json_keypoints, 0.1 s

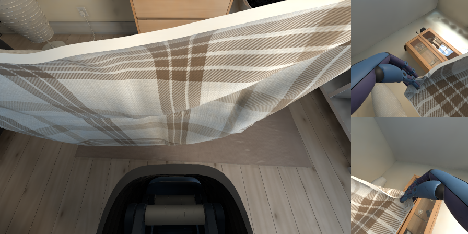R 477 -417 990, 54 77 -35, 20 29 94, 5, tips 16 34 145, 14 53 144, 5 54 143, -11 46 138. L 440 734 987, 79 -37 -48, -43 20 -88, 7, tips 13 -24 144, 24 -46 144, 6 -47 145, -10 -43 138. Camera 275 0 981, 42 -1 -91, -1 -100 1
{"right": {"points": [412.4, -508.6, 1032.2, 474.4, -420.3, 978.1, 479.5, -413.1, 1001.4], "thumb": [15.7, 33.6, 144.5], "index": [14.3, 53.4, 144.4], "middle": [4.7, 53.6, 143.1], "ring": [-11.2, 45.9, 137.8]}, "left": {"points": [344.9, 778.9, 1044.3, 434.2, 736.7, 974.9, 446.2, 731.2, 999.0], "thumb": [13.4, -24.1, 144.3], "index": [23.9, -46.1, 144.3], "middle": [6.1, -47.1, 144.6], "ring": [-10.2, -42.9, 137.9]}}

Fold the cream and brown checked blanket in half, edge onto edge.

{"right": {"points": [424.9, -508.6, 1001.2, 487.3, -419.9, 949.0, 491.4, -414.0, 967.7], "thumb": [17.5, 65.6, 138.5], "index": [18.2, 29.3, 132.3], "middle": [5.1, 42.4, 136.9], "ring": [-10.9, 44.6, 137.3]}, "left": {"points": [357.7, 779.1, 1014.1, 447.7, 737.1, 946.1, 456.6, 732.9, 963.4], "thumb": [17.5, -63.2, 139.3], "index": [17.1, -24.1, 131.4], "middle": [5.4, -33.5, 136.1], "ring": [-9.7, -38.1, 135.4]}}
